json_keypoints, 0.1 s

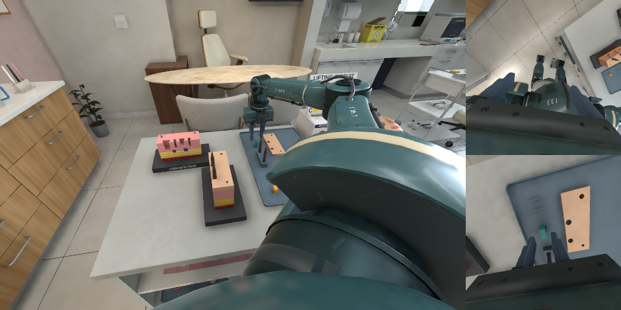R 402 -636 945, 0 0 -100, -68 -74 0, 31. L 257 131 1387, 0 0 -100, 0 -100 0, 110. Base. Head -52 40. Camera 82 -67 1375, 47 -60 -64, -79 -62 0
{"right": {"points": [402.7, -636.2, 1064.7, 419.4, -617.6, 944.6, 385.1, -655.0, 944.8]}, "left": {"points": [256.9, 130.9, 1507.4, 257.1, 65.7, 1387.5, 256.9, 195.7, 1387.3]}, "base": [0.0, 0.0, 0.000], "head": [-0.906, 0.697]}

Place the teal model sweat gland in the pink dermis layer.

{"right": {"points": [403.5, -635.6, 1059.7, 417.7, -619.6, 939.6, 388.2, -651.8, 939.8]}, "base": [0.0, 0.1, 0.000]}
